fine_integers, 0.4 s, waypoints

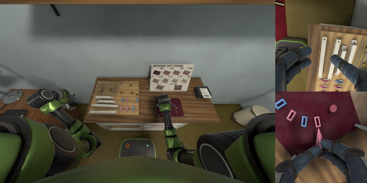R 477 -210 874, -1 1 -100, -92 40 1, 0, tips 0 -8 145, 12 7 146, -12 8 146. L 400 470 1063, 0 0 -100, 100 0 0, 34, tips 0 26 145, 12 -25 146, -12 -25 146. Base. Head 0 57. Camera 119 0 1685, 53 0 -85, 0 -100 0
47720,-20986,87398,17200,-26281,-160,0,0,-835,14484,1151,743,14609,-1151,752,14625,40001,46989,106280,22165,22245,54,3410,0,2599,14526,1152,-2533,14632,-1152,-2508,14637,0,0,0,-16,10012

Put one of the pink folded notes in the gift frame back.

46487,-25298,86448,18338,-25517,21,0,0,-138,14182,1151,99,14338,-1152,107,14356,40014,47014,106264,22190,22204,43,3533,0,2618,14509,1152,-2528,14638,-1152,-2516,14631,-25,33,-2,-8,10008
